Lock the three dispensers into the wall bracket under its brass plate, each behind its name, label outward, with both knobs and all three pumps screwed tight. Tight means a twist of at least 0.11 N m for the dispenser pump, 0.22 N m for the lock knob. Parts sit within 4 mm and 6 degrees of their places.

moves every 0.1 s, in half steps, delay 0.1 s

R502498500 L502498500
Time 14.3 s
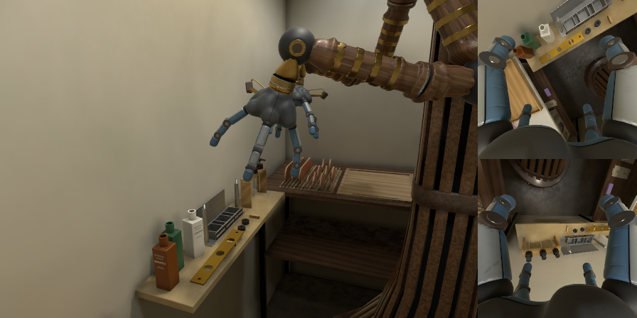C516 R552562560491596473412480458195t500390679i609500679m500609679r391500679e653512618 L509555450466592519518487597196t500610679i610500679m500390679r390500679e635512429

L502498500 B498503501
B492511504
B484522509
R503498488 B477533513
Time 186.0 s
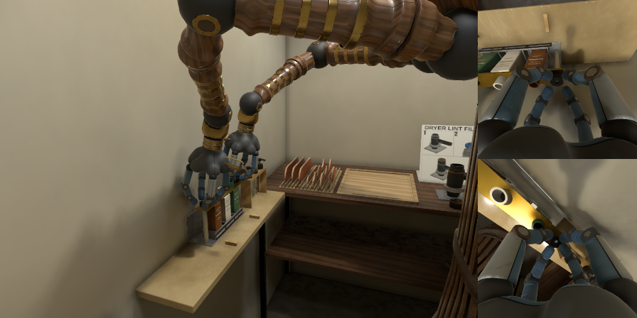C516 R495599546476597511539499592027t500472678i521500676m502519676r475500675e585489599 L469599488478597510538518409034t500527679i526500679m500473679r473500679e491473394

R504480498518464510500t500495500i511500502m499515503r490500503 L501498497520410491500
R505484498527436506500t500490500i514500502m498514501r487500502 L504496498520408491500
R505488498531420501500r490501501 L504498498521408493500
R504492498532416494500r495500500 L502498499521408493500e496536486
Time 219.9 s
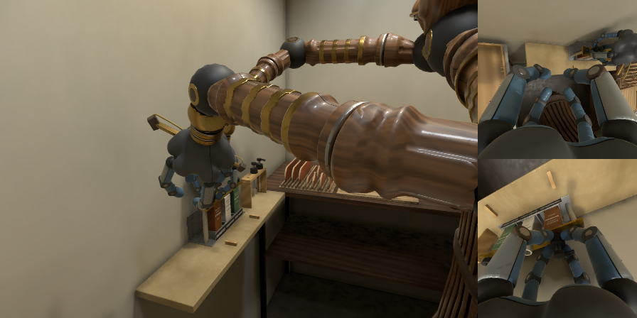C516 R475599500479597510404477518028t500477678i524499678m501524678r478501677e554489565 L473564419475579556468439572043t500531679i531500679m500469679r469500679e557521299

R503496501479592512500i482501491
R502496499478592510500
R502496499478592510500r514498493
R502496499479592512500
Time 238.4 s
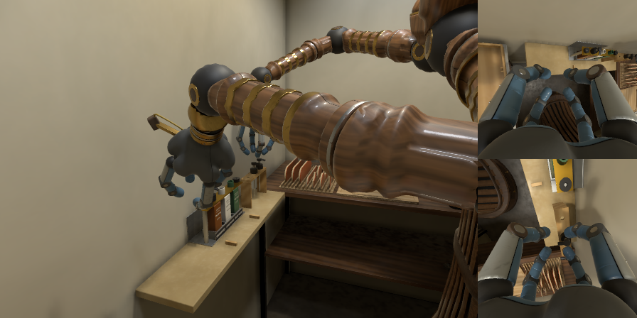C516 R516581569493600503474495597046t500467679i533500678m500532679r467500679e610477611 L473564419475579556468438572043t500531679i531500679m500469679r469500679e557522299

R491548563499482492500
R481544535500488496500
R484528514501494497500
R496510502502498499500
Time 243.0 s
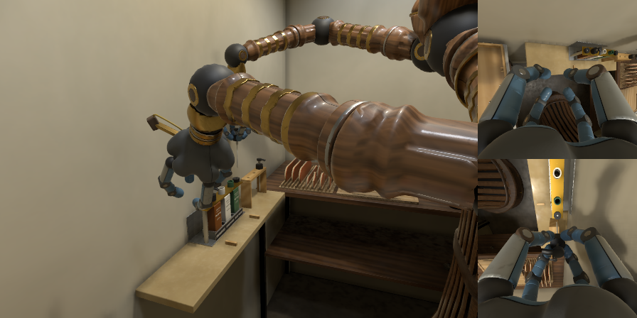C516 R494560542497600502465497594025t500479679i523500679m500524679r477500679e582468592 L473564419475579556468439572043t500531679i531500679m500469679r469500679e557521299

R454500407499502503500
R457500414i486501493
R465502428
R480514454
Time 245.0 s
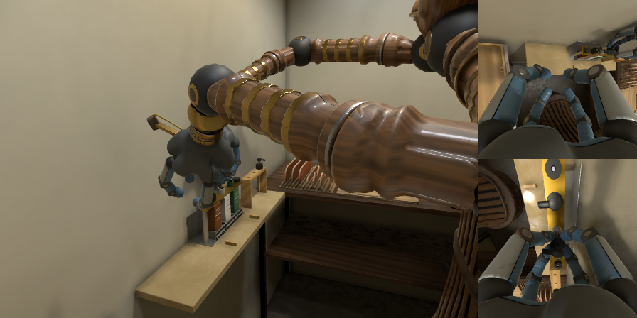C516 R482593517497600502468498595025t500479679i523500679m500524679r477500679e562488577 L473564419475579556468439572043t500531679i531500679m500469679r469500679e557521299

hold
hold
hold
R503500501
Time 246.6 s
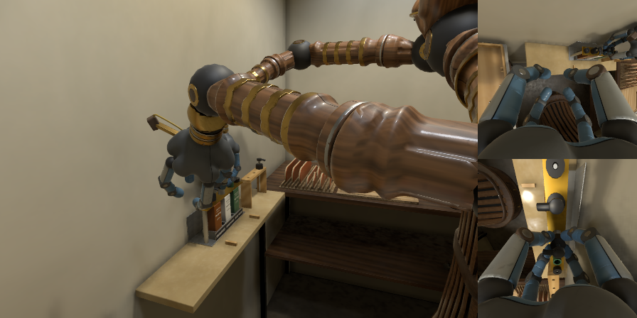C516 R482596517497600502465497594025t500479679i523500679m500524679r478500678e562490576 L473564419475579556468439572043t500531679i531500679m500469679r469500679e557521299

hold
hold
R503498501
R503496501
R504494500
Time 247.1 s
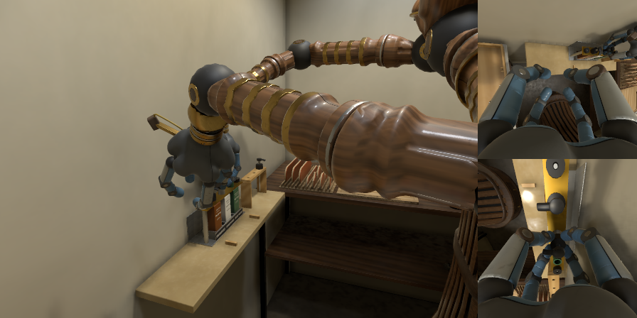C516 R482596517497600502465497594025t500479679i523500679m500524679r478500678e562490576 L473564419475579556468439572043t500531679i531500679m500469679r469500679e557521299

hold
R504500500
R504504498
R502506499
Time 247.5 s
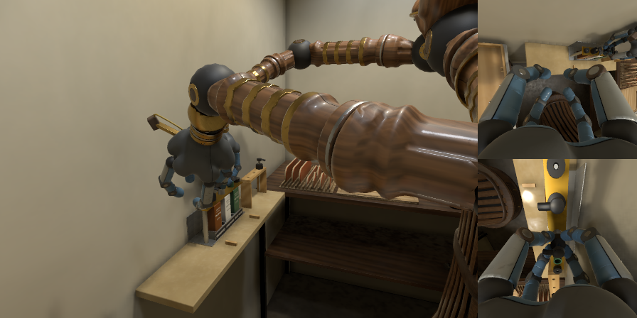C516 R482596517497600502465497594025t500479679i523500679m500524679r478500678e562490576 L473564419475579556468439572043t500531679i531500679m500469679r469500679e557521299

R503508501
R503510501
R503510501
hold
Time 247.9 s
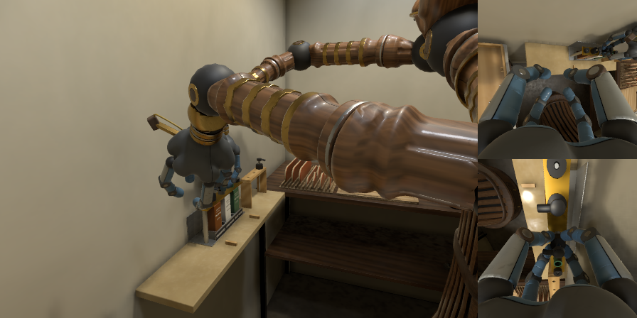C516 R482598517497600502465497594025t500479679i523500679m500524679r478500678e562491576 L473564419475579556468439572043t500531679i531500679m500469679r469500679e557521299

hold
hold
hold
Rt500510495m500481490r514501493
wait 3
Rt500505498i492500497m500489495r508500497
Rt500501500i499500500m500499500r501500500
R503498503t500499500i501500500m500501500r499500500
Rt500499499i501500499m500502499r499500499
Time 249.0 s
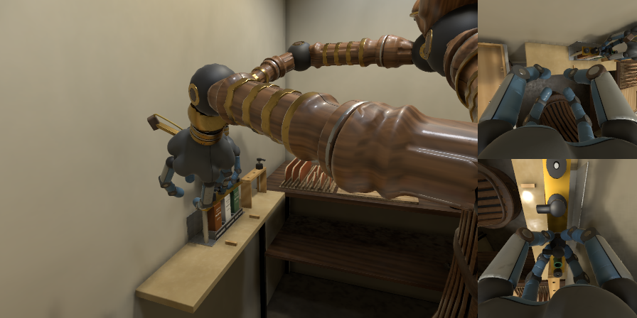C516 R482598517497600502465497594028t500478680i524500679m500525680r476500679e562491576 L473564419475579556468439572043t500531679i531500679m500469679r469500679e557521299

R503500501t500498499i502500499m500502499r498500499
Rt500498500i502500500m500502500r498500500
Rt500491500i508500500m500506500r492500500
Rt500493500i506500500m500504500r494500500
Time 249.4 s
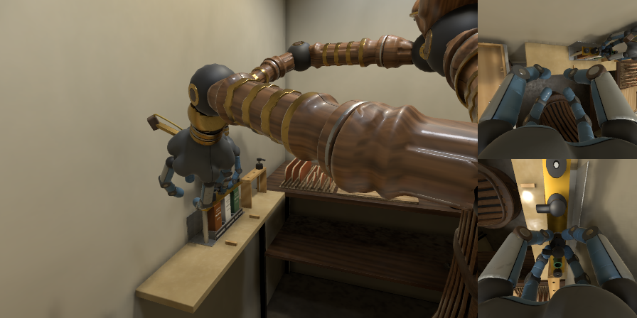C516 R482599517497600502465497594034t500474679i527500679m500528679r473500679e562491576 L473564419475579556468439572043t500531679i531500679m500469679r469500679e557521299

Ri504500500r496500500
hold
R503498501502500505500
R504500500508502518500
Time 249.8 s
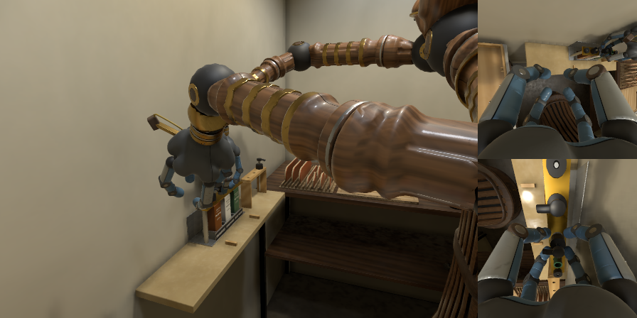C516 R482599517496600502465496594042t500469679i531500679m500531679r469500679e562491576 L473564419475579556468439572043t500531679i531500679m500469679r469500679e557521299

R506500499513480525500
R507498497520434520500
R506496499524404509500
R504500500522402499500
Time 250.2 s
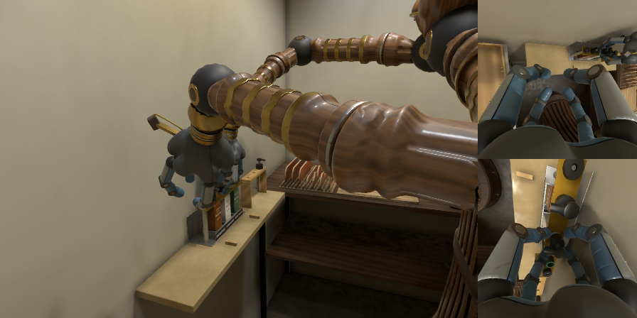C516 R482598517479597510432478570042t500469679i531500679m500531679r469500679e563485577 L473564419475579556468439572043t500531679i531500679m500469679r469500679e557521299

R503500501521406493500t500503500i498500500m500497500r502500500e492478486
R503500501520408491500t500505500i496500500m500495500r504500500e488468479
R502500499520410491500i496499500m501495500r504500500
R502500499515436493500t500505500i496500500m500495500r505500500
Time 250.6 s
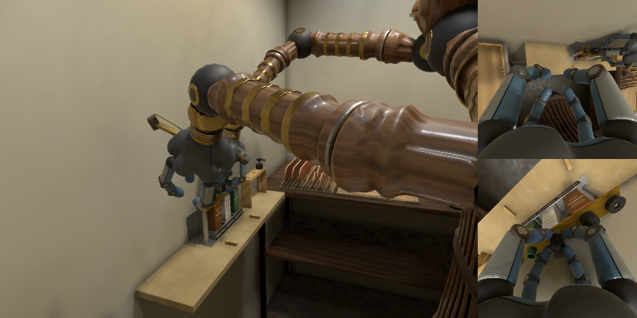C516 R482599517478597510404477513035t500473679i528500679m500528679r471500679e562479575 L473564419475579556468439572043t500531679i531500679m500469679r469500679e557521299

R503498501507472497500t500504500i496500500m500496500r505500500
R505500502496520502500t500501499i499500499m500498499r501500499e504542514
R503500501485564507500t500505497i493500496m500491495r508500496e512570527
R502500504480586509500t500510494i487500493m500484491r514500492
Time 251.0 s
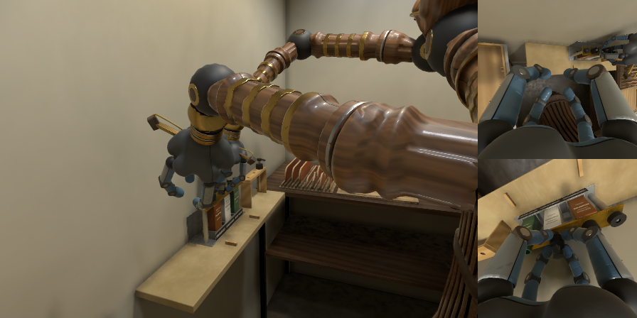C516 R482599517478597510403478506030t500475679i524500678m501525679r474500679e562481575 L473564419475579556468439572043t500531679i531500679m500469679r469500679e557521299

R503500501478592510500t500512494i484500492m499482491r516500492
R502498499479592512500m498483491e506532508 Le496500502
R502498499481592511500r513499493
R503498501478592510500
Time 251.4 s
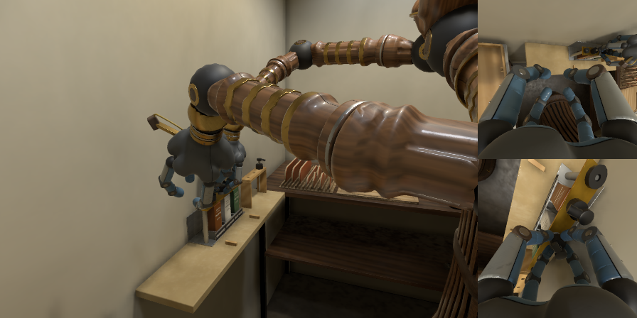C516 R482599517479597510439478576027t500476678i523499677m502523678r478501676e565491580 L473564419475579556468439572043t500531679i531500679m500469679r469500679e557521299

R503498501479592512500i484501491r512498494
R503496501479594512500i484501491m496485492r511498495
R502496499477594512500t500505497i492501496m498493496r505499498
R502496499477594512500t500500499i500501500m500500501r500500501
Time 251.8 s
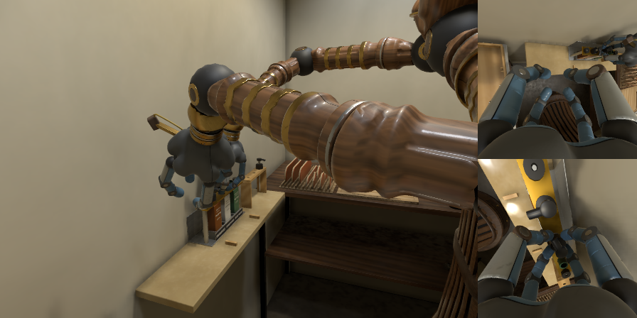C516 R482599517479597510497489599026t500476678i524499678m502522677r478501675e566496581 L473564419475579556468439572043t500531679i531500679m500469679r469500679e557521299

R502496499483574510500t500499500i501501500m500502501r499500501
R503496501492538506500t500498500i501500499m500502500r498500500
R503498501503490501500t500498500i501500499m499502499r498499499
R503498501514444496500t500497500i502500499m499503499r497499499
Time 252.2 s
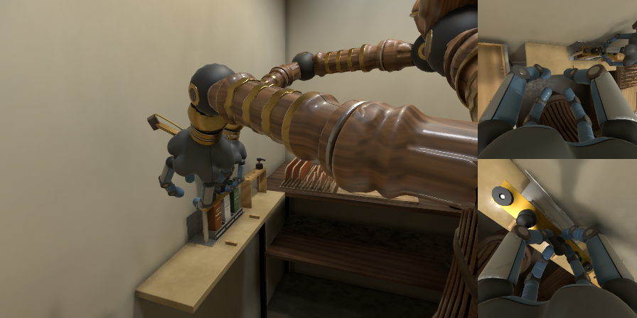C516 R482599517478597510535498594031t500474678i526499678m503524678r475501676e567500582 L473564419475579556468439572043t500531679i531500679m500469679r469500679e557521299

R504496500518416492500i503500500m500503500e492482493
R504496500520408491500i502500500
R503498501520408491500
R503500501520408491500t500499500i501500500m499503500r500500501
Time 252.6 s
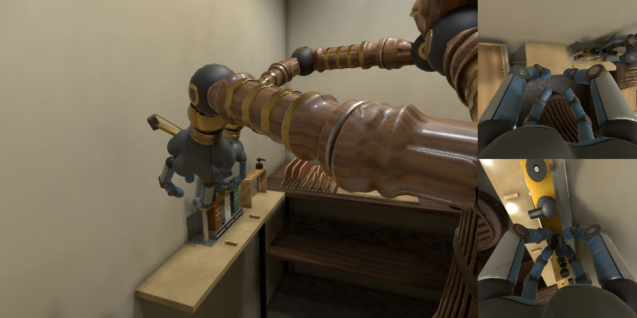C516 R482599517478597510469483594036t500472678i528499678m502527678r473501676e566494581 L473564419475579556468439572043t500531679i531500679m500469679r469500679e557521299

R501498502520408491500t500498500i502501500m498503501r498499502
R503498501522408490500t500498501i502501501m498503501r497499502
R503498501522408490500r497499502
R504498500520408491500t500501501i500500501m499499501r499500502
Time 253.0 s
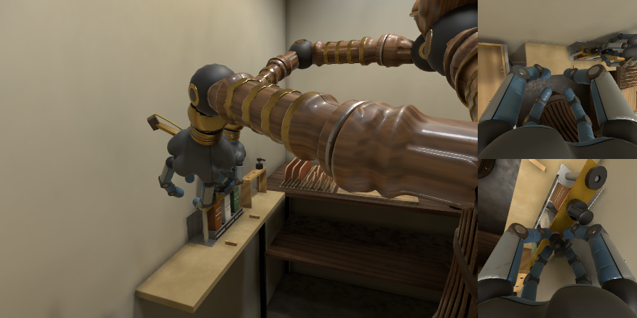C516 R482599517478597510415476547040t500469679i529502678m500529678r471500678e564488579 L473564419475579556468439572043t500531679i531500679m500469679r469500679e557521299

R504498498520408491500t500505500i497498501m500497501r503500501
R503500501522410490500t500505500i496499500m500496500r504500500
R501500502516432493500t500506500i495500500m500494500r506500500
R503500501506468495500t500501499i498500499m500498499r502500499
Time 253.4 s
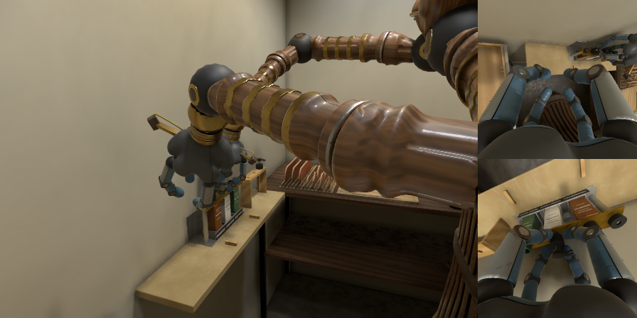C516 R482599517478597510403479488033t500474679i526500679m500526679r473500679e563484577 L473564419475579556468439572043t500531679i531500679m500469679r469500679e557521299

R504500500496516500500t500504498i493500497m500493497r507500497
R503500501485562507500t500509495i487500493m500487493r513500493
R503500501481586511500t500513494i482500491m500482491r518500491e503532507
R503498501480592509500t500512494r516500492
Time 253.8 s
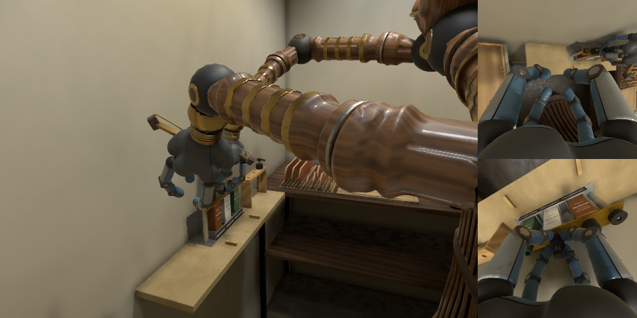C516 R482599517478597510405476520027t500476678i523500678m501524678r477500677e564486578 L473564419475579556468439572043t500531679i531500679m500469679r469500679e557521299

R503498501478592510500m499483491
R501498502479592512500i483501491r514499493
R503498501479592512500
R504498498479592512500i482501490m497483491r512498494
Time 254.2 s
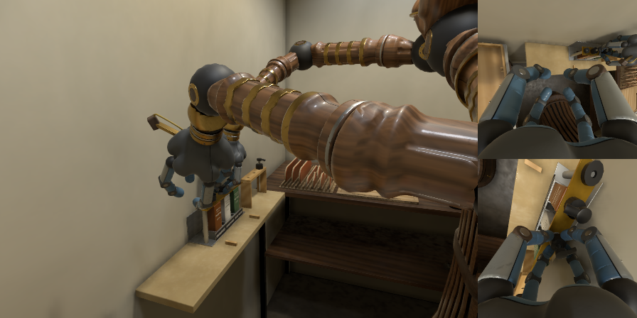C516 R482600517479597510444479580027t500477678i524499678m502523678r479501676e565492580 L473564419475579556468439572043t500531679i531500679m500469679r469500679e557521299

R502496499479592512500
R502496499479592512500
R500496500479592512500i481502488r510497496
R500496500479592512500t500510495i483502490m497487493r508497497
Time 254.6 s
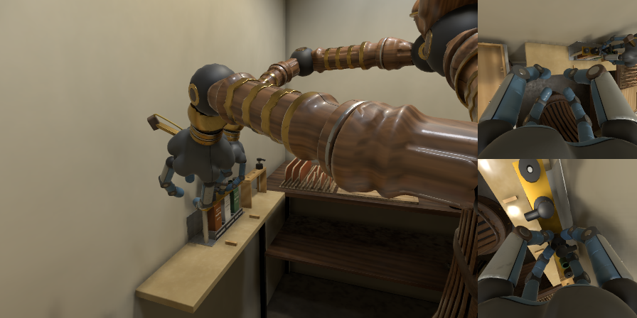C516 R482600517479597510503490599026t500477678i524499679m502522677r479501675e566496581 L473564419475579556468439572043t500531679i531500679m500469679r469500679e557521299

R501494502485564511500t500504498i493501496m499495498r504499499
R500494500493528508500t500500499i501500500m500501501r500501500
Rt500499500m500502501r500501500
Rt500498500i501500500m500502500r499500500
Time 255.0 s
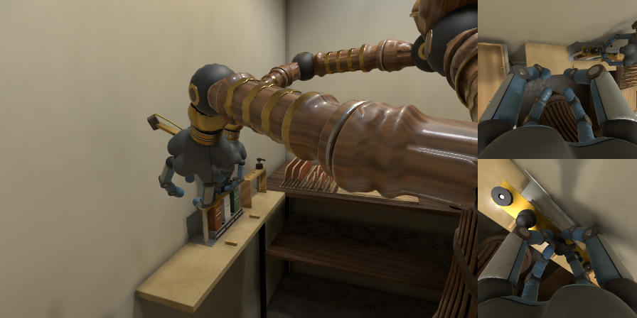C516 R482599517479597510541500591029t500475678i526499679m502524678r477501676e567501582 L473564419475579556468439572043t500531679i531500679m500469679r469500679e557521299

R503498501t500498500i502500499m500502499r499500499
Rt500496499i504500499m500503499r497499499
Rt500497500m500503500
R503498503502496499500i502500500r497499500
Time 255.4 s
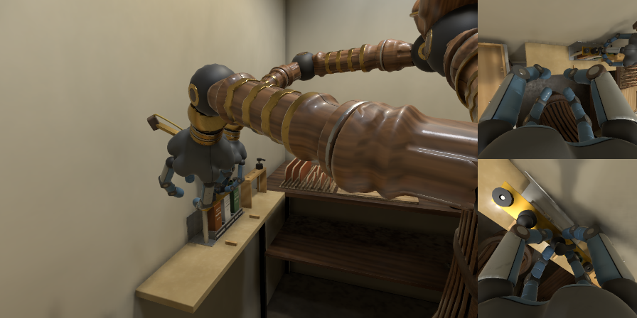C516 R482599517478597510540500591035t500472678i529499678m502527677r475501675e567501582 L473564419475579556468439572043t500531679i531500679m500469679r469500679e557521299

R503498503507464497500r499500500
R503498501516428493500i501499501r501500500e492484493
R503498501520412491500i502499501
R503498501520408491500t500499500i502500500m499502500r499500502
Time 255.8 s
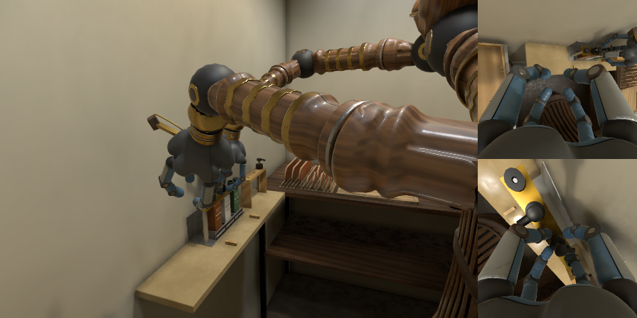C516 R482599517478597510496489599037t500471678i530498679m502528678r474501676e566497581 L473564419475579556468439572043t500531679i531500679m500469679r469500679e557521299

R503498501520408491500i501501500m499502501r498500502
R504498500520408491500
R504498500522410490500r498500501
R503498501522410490500t500499500m499501500r498499501
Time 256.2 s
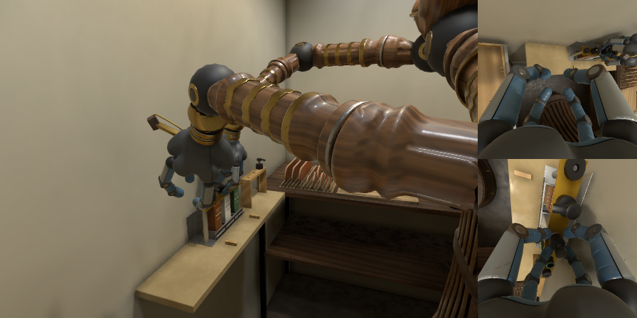C516 R482599517478597510433477570040t500470678i531499679m501530679r472501677e565490579 L473564419475579556468439572043t500531679i531500679m500469679r469500679e557521299

R501498502520408491500m499501500r497499501
R503498501520408491500t500503500i496500500m499496500r502499501
R502500499522408490500t500504501i496499501r503500501
R502500499519414489500i495500500m500496500r504500500
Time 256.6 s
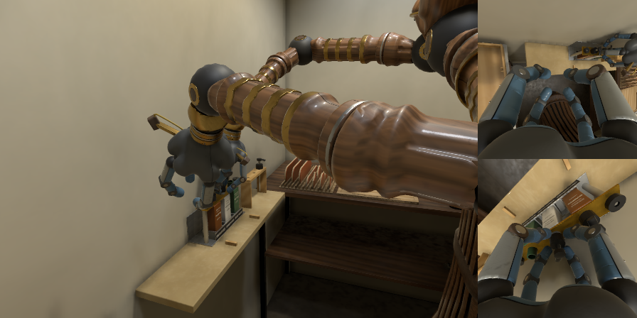C516 R482599517477597510404476515038t500471678i529500679m500528679r471500679e564486578 L473564419475579556468439572043t500531679i531500679m500469679r469500679e557521299

R503500501512446492500t500504500i495500500m500495500r505500500
R503500501504486498500t500502499i497500498m500498499r503500499
R503500501491534504500t500506497i491500496m500492496r509500496
R504498500482574508500t500510495i484500492m500486492r515500492e503526507
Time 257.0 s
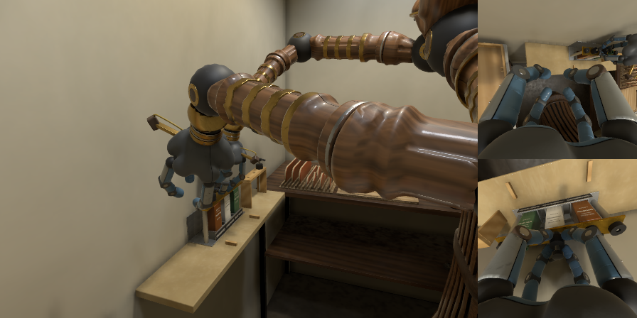C516 R482599517478597510403480486030t500474679i524500679m500524678r475500679e563483576 L473564419475579556468439572043t500531679i531500679m500469679r469500679e557521299

R504498500480590509500t500513494i481500491m500482491r518500491
R503498501480592509500
R503496501479592512500i482501490
R503498501479592512500m498483491r515499492
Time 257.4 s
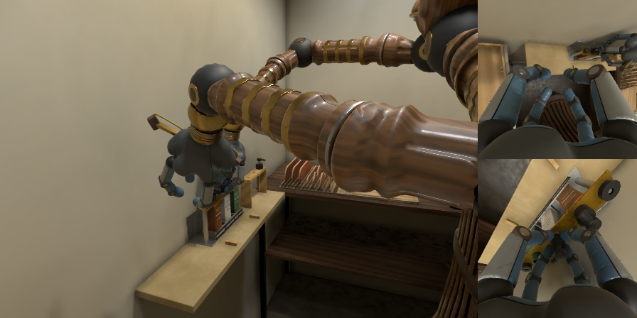C516 R482600517478597510423477560027t500476678i523499679m502523678r478501677e564489579 L473564419475579556468439572043t500531679i531500679m500469679r469500679e557521299

R503498501478592510500e506536508
R502496499478592510500i481501489r514498493
R502496499479592512500
R502496499480592513500t500506497i489501494m498491496r507499497
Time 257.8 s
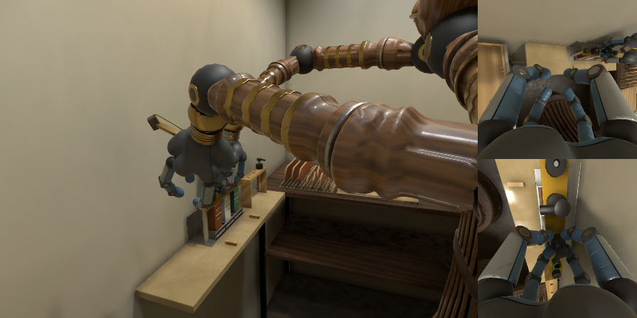C516 R482600517479597510483486598026t500476678i523499679m502522677r479501676e566496581 L473564419475579556468439572043t500531679i531500679m500469679r469500679e557522299

R502496499479594512500t500501499i499500499m500499500r501500500
R500496500481584511500t500499500i500501500m500502501r499500501
R501496502489548509500i501501499m500502500r498500500
R503498501497506503500t500498500i501501499m499503500r498500500
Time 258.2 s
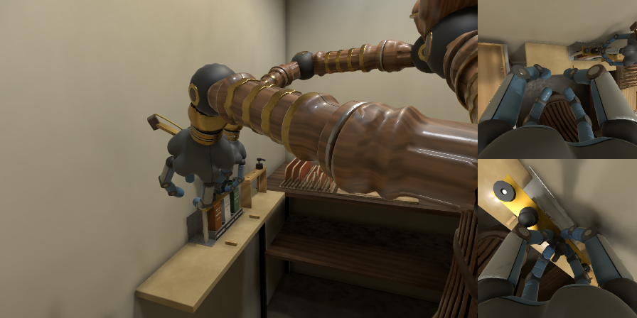C516 R482599517479597510537499593029t500475678i526499680m503524678r477502677e567500582 L473564419475579556468439572043t500531679i531500679m500469679r469500679e557522299

R503498501510458498500t500497499i502500499m499503499r498499499
R503498501519422494500t500496500i504500500m499504500r496499500e491480491
R504496500520408491500i503500500m500503500
R503498501520408491500t500499500r498500500
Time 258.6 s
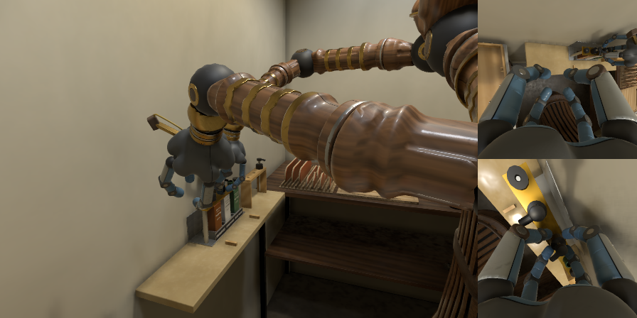C516 R482599517478597510491488599037t500471678i529499679m502528678r473501676e566496581 L473564419475579556468439572043t500531679i531500679m500469679r469500679e557521299

R503500501520408491500i502500500r499500500
R503498501520408491500t500499500m499501500r499500501
R503496503522408490500i501501500m499502501r498499502
R503498501522408490500t500498501r497499502
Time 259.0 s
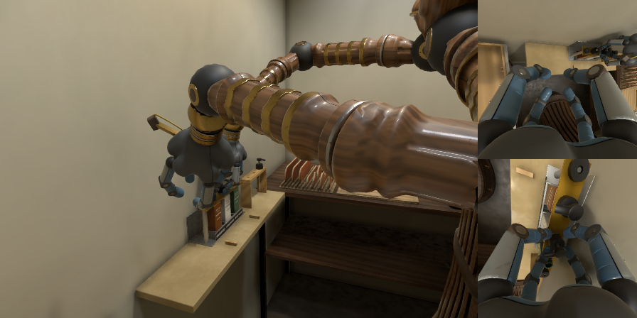C516 R482599517478597510435478573039t500471678i531499679m501529678r472501677e565491580 L473564419475579556468439572043t500531679i531500679m500469679r469500679e557521299

R503498501520408491500t500499501i499501500m499502501
R504498500520408491500t500504501i495499500m499496501r503500501e494490492
R502500499522410490500t500505500
R502502499517424490500t500506500i495499500m500495500r505500500e486472478
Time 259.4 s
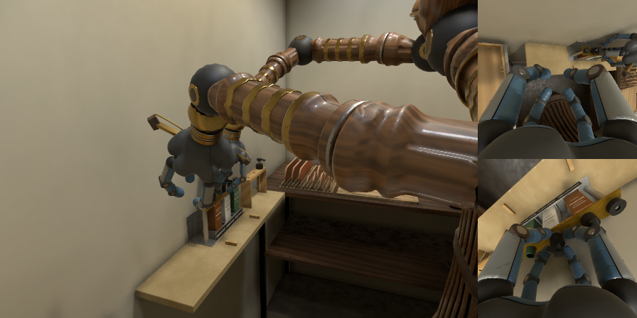C516 R482599517477597510403477500035t500473679i527500679m500528679r472500679e563485578 L473564419475579556468439572043t500531679i531500679m500469679r469500679e557521299

R501500502510456493500t500502499i499500499m500498499
R503498501500500500500t500504498i494500497m500494497r506500497
R505498502489548505500t500508496i488500494m500488494r512500494
R503498503482580508500t500510495i486500493m500485493r514500493
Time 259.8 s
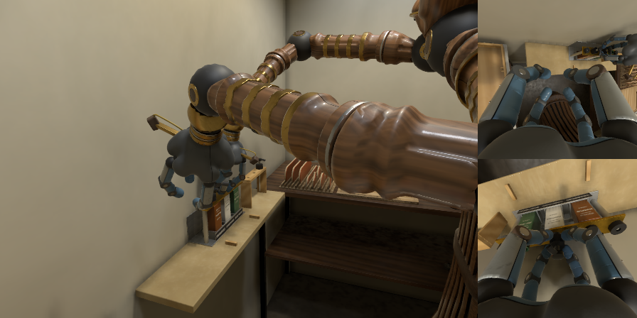C516 R482600517478597510402479497029t500476678i523500678m500524678r476500678e563483576 L473564419475579556468439572043t500531679i531500679m500469679r469500679e557521299

R503498501478592510500t500511495i485500493m499485493r514500493
R502498499479592512500t500512494i484500492m499484492r515500492
R502498499481592511500t500512494i483501491m499483491r515499492
R503498501478592510500i482501490r515499493
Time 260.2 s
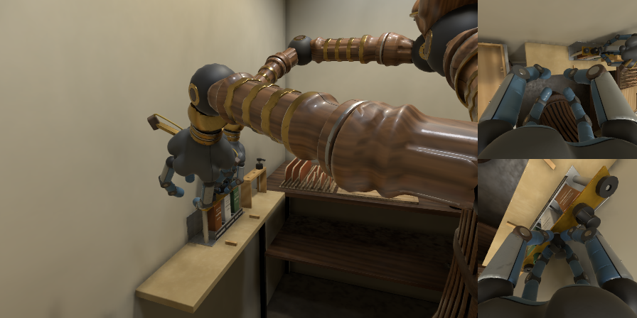C516 R482600517479597510427477564027t500477678i523500678m501523678r478501677e563487578 L473564419475579556468439572043t500531679i531500679m500469679r469500679e557521299

R503496501479592512500m498483491r514498494
R503496501479592512500
R502498499479592512500
R502498499479592512500i480502489r512498495
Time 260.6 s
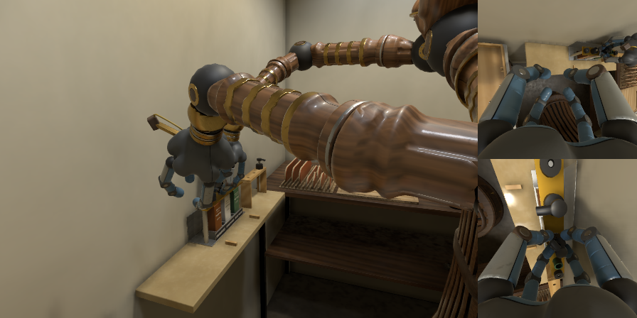C516 R482600517479597510488487598026t500476678i523499679m502522678r478501676e565492580 L473564419475579556468439572043t500531679i531500679m500469679r469500679e557521299

R502496499477594512500e509538509
R502496499483574512500t500506497i489501494m498492496r506499498
R501496502493538508500t500499500i500499500m500500501r501500500
R500496500497512503500i501500500m500502501r499501500
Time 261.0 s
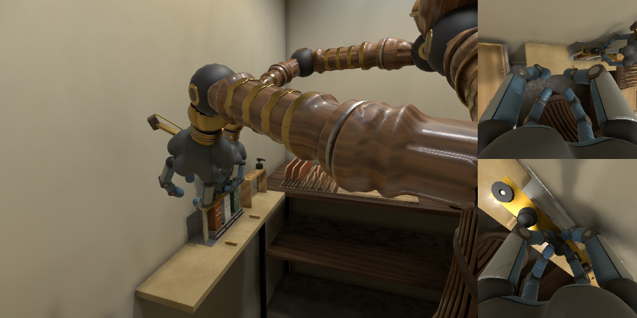C516 R482600517479597510539499592026t500476678i524499679m502522677r478500676e566497581 L473564419475579556468439572043t500531679i531500679m500469679r469500679e557521299

R503496501499502503500t500499500i501500500m500502500r499500500
R503498501t500498499i501500499m500502499r498500499
Rt500497500i502500499m500502499r498500500
Rt500496500i503500499m500504500r496500500
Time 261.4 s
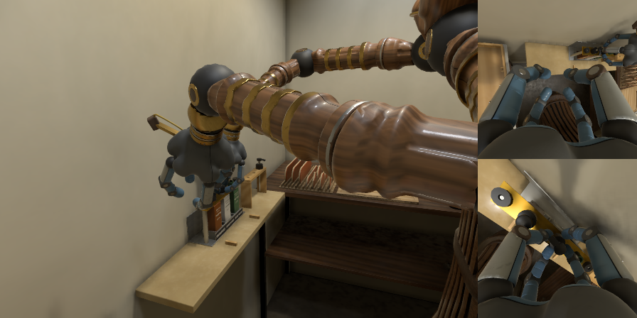C516 R482599517478597510541500591032t500473678i526499679m502525678r475501676e566497581 L473564419475579556468439572043t500531679i531500679m500469679r469500679e557521299

Ri503500500m500503500
R503498501504478498500r498500500
R503498501513442494500r501500500
R504498500518416492500r502500500
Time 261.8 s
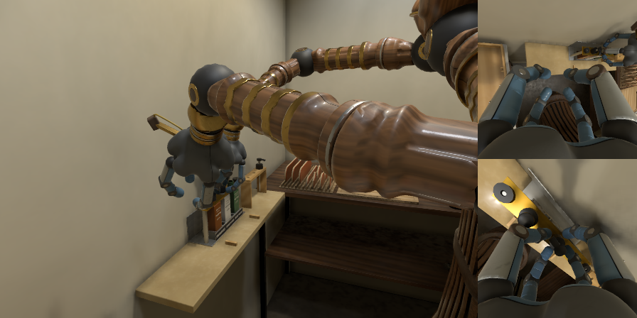C516 R482599517478597510529497596038t500471678i529499679m502528678r472501677e566497581 L473564419475579556468439572043t500531679i531500679m500469679r469500679e557521299

R504498500520408491500i502500500m499501501r500499501
R503498503520408491500t500499500m499502501r498499501
R503498501520408491500i502501500m498502501r497499502
R501498502522408490500r497500501
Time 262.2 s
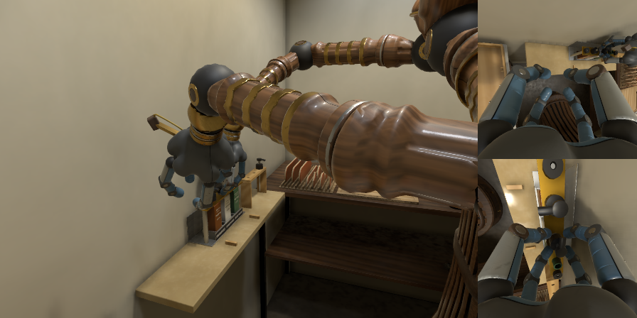C516 R482599517478597510452481586040t500470678i530499679m501529678r472500678e565489579 L473564419475579556468439572043t500531679i531500679m500469679r469500679e557521299

R503498501522408490500m499501500r497500501
R503498501520410491500m500501500
R503498501520410491500t500501500i498500500m500498500r501500500
R504500498520408491500t500504501i497497501m501497501r504500501e490472483
